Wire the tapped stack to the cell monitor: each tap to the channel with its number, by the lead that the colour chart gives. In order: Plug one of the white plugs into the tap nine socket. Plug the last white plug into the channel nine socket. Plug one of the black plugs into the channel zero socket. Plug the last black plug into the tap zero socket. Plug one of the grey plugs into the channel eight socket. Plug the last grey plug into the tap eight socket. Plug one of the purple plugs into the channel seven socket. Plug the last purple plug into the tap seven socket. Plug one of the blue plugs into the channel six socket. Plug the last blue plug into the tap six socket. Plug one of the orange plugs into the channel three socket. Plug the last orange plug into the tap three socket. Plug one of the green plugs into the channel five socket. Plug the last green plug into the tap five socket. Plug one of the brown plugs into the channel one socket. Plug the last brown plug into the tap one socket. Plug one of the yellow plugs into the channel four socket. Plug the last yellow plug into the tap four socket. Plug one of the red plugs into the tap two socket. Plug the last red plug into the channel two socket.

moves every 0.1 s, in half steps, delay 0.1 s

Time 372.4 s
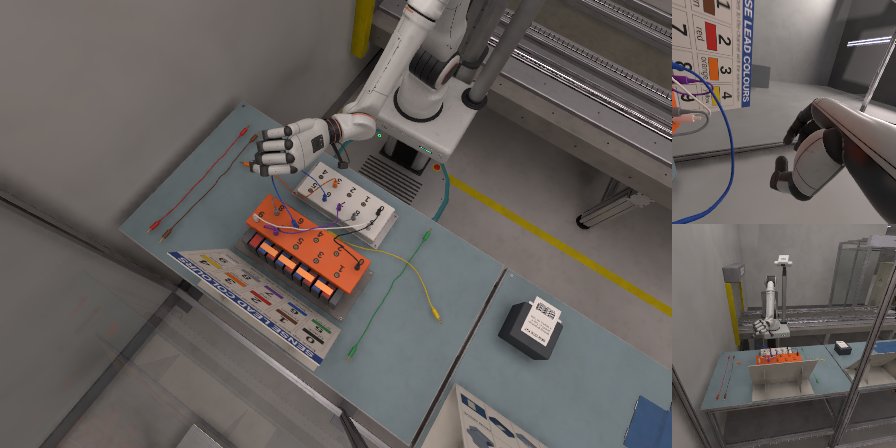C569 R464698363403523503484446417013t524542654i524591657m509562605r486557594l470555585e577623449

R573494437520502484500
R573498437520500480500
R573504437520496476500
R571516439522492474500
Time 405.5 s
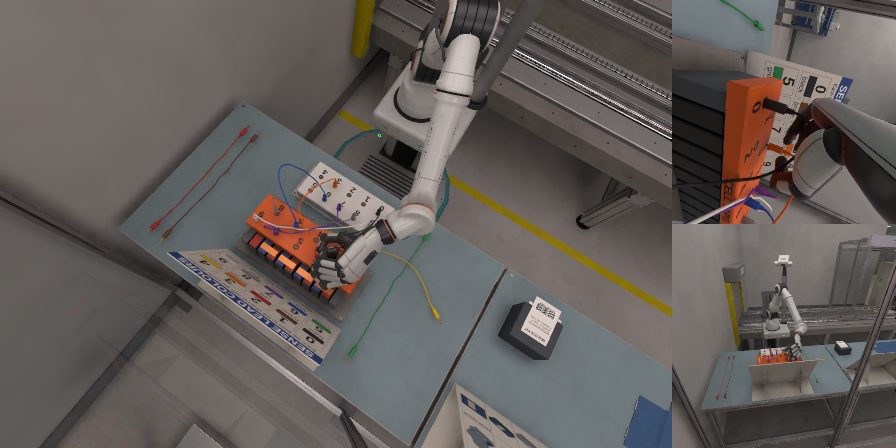C569 R499734315413543523476504403013t525542654i525591656m509561605r486557594l470555585e576636412

R498496502
hold
hold
Rt500502500i500497500
Rt500504500i500495500
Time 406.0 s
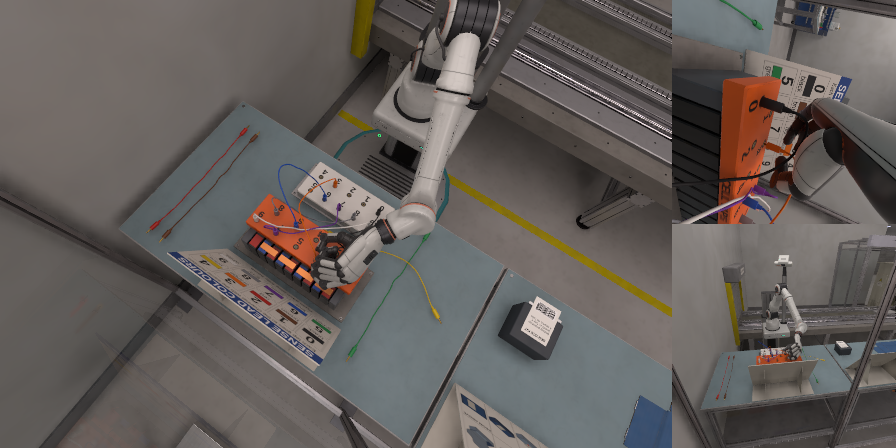C569 R499734315413543524476504403013t525542654i525591656m509561605r486557594l470555585e576636413

Rt500504500i500495500
Rt500503500i501495500
Rt500502500i501495500
Rt500503500i501495500
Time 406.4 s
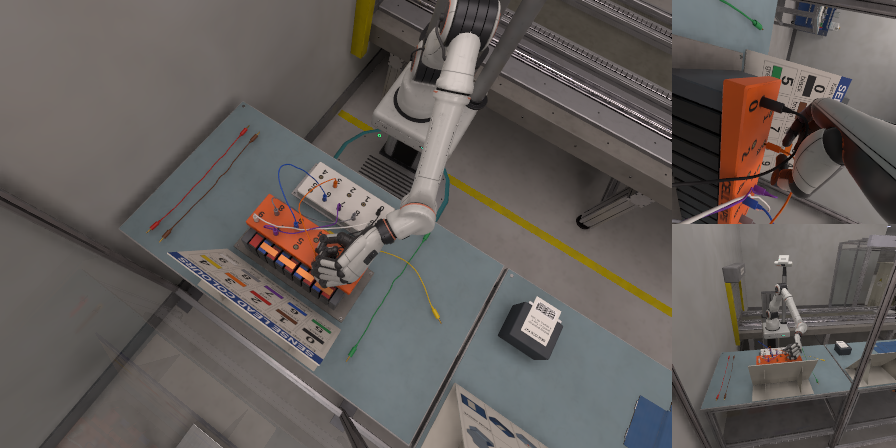C569 R499734315413543524476504403006t525547655i526586657m509561605r486557594l470555585e576636413

Rt500503500i500495500
Rt500504500i500495500
Rt500504500i500495500
Rt500504500i501494500
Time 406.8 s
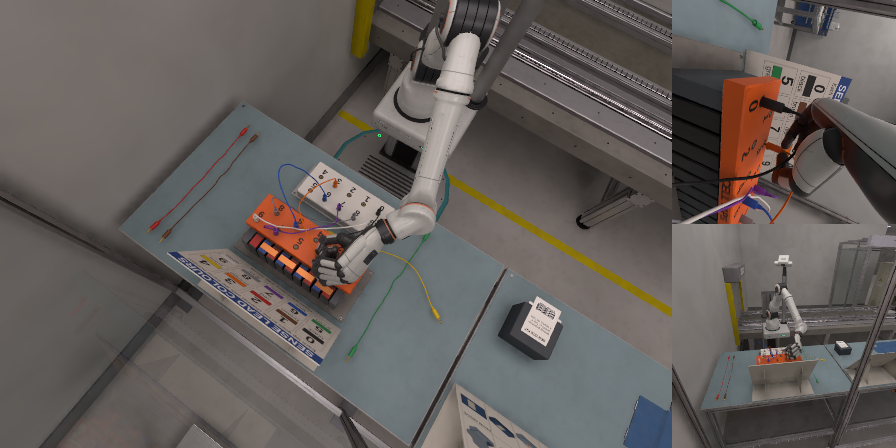C569 R499734315413543524476504403000t525551655i526579657m509561605r486557594l470555585e576636413

Rt500504500i501495500
Rt500504500i500499499
Rt501505497i501494496m500500499r500501498l500501498
Rt501510494i502488493m500500496r500500496l501500496
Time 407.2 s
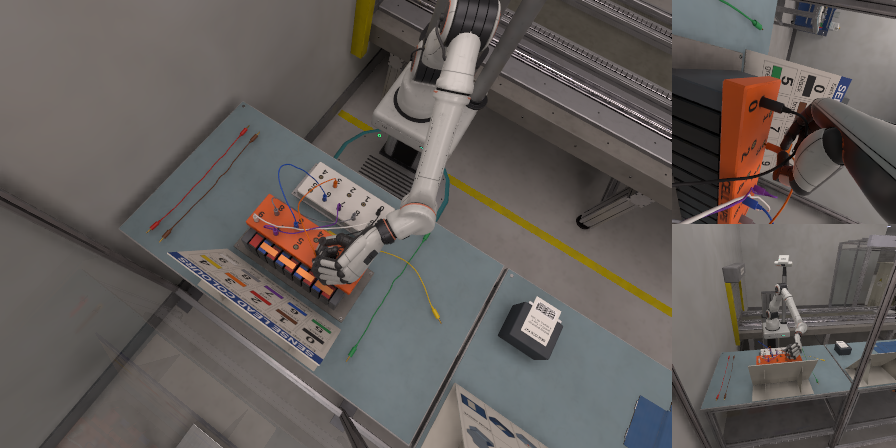C569 R499734315413543524476504403000t524553655i526578658m509562605r486557594l470555585e576636413

Rt502514491i503483490m500499495r500500496l501501496
Rt502513493i503486492m500500495r500500496l501501496
Rt501510495i502488493m500500495r500500496l501501496
Rt501513494i501485492m500500496r500500496
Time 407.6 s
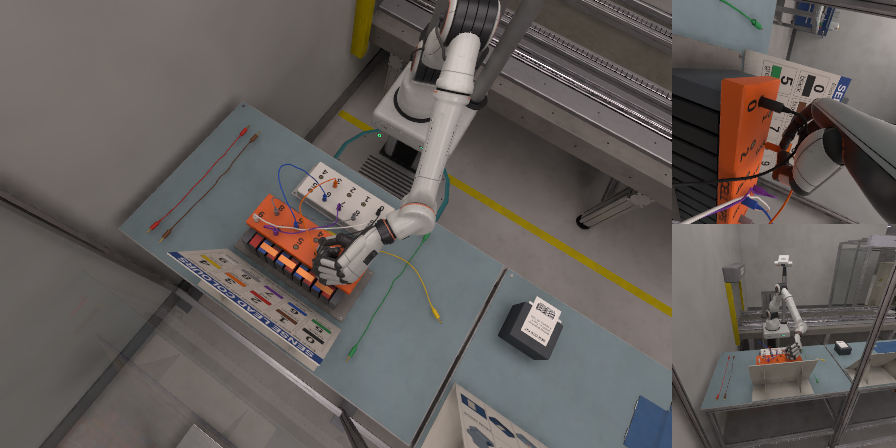C569 R498733315413543523476504403000t526554655i529577658m509561599r486557588l470557579e576636413

R502502504500500500500t501515493i501484490m500500496r500501496l500501497
Rt501517491i499482488m500500496r500501496l500501497
Rt502517491i501481487m500500496r500501496l500501497
Ri504482489m500500496r499501496l500501497
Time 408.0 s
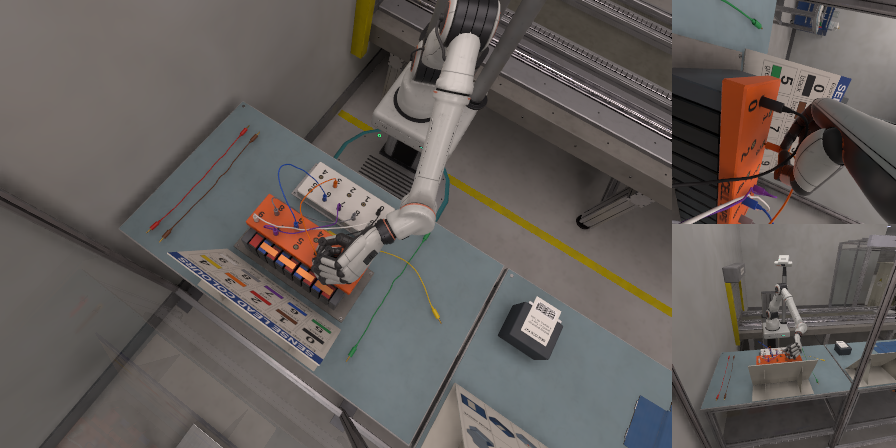C569 R498734315413543523476504403000t523555654i526576657m509561594r486558584l470558575e576636413

R502502504m500501497
R502506504m500502498r499502498l500501498
R502510504
R502514504m500502499r500502499
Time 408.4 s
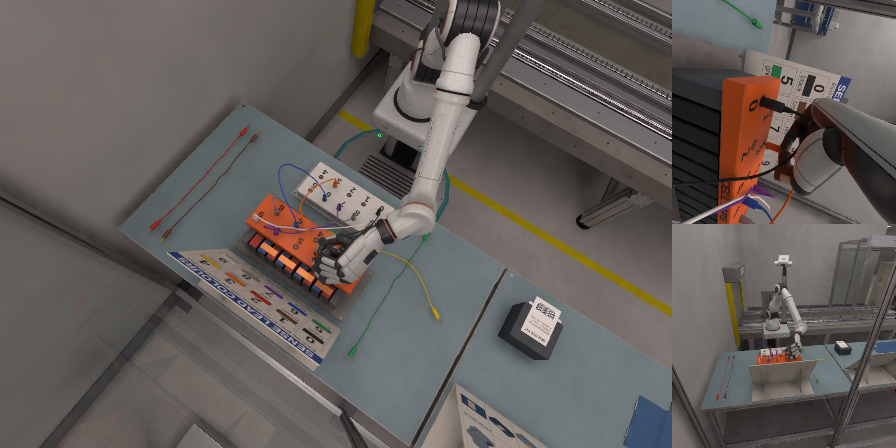C569 R498734315413543523476504403000t523555654i526576657m509563590r486559580l469559573e576636413

R502516504
R502518504
R502522504
R502524504
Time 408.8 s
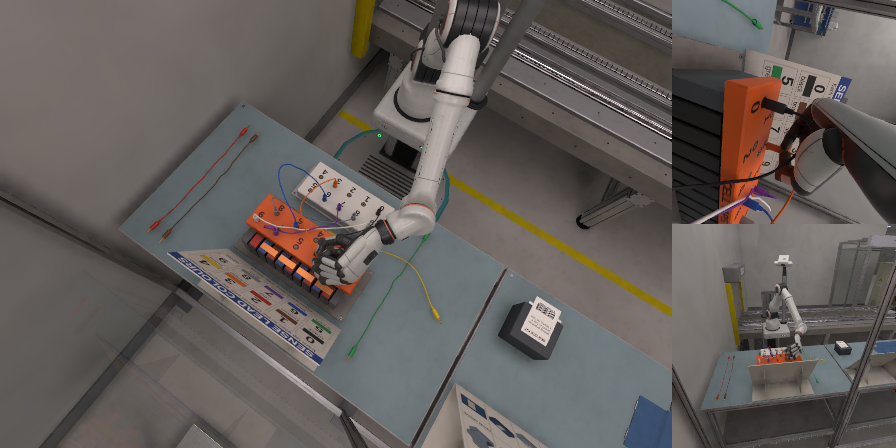C569 R498734315413543523476503403000t522555654i526576657m509564589r486560580l469559572e576636412

R502524506
R502524506
hold
R502524506
hold
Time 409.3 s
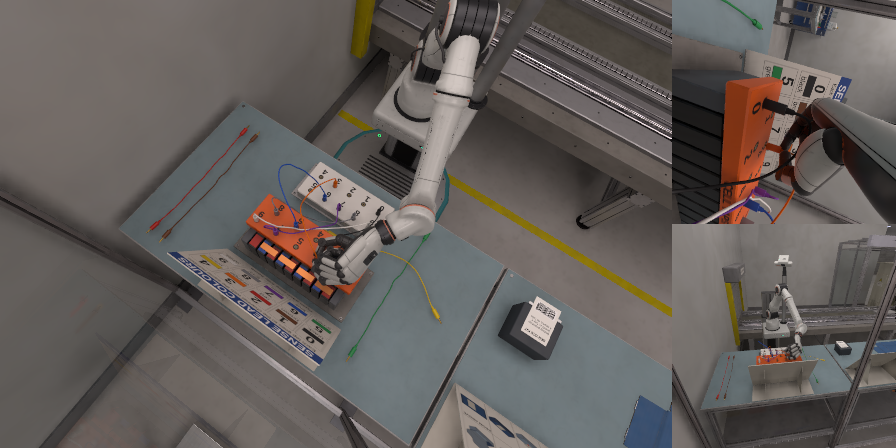C569 R498735315413543523476503403000t521555654i526576657m509564589r486560580l469559572e576637412

hold
R502512506t505514493i503484490m500499501r500501500l500500501
R502502506t504504497i501496495m500498506r500498503l501498505
R502500506t503492500i499510498m500498512r500498507l502497510
Rt501487501i497514499m500501511r500497512l501498507
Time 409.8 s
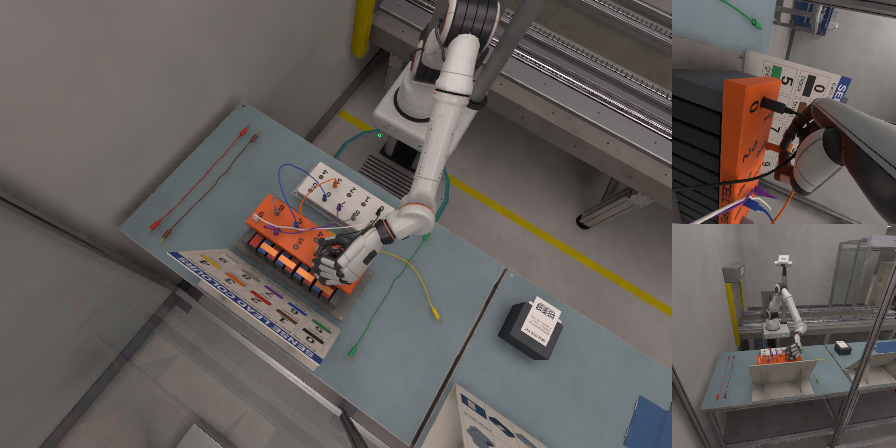C569 R498734315413543523476503403000t523555654i527577657m509562593r486559582l469558575e576636412

R504500502t501487502i497515501m500500504l500499503
Rt500493501i498507501m500500503r500499506l500500502
Rt500499500i499501500m500500503l500500502
Ri500499500l500500503
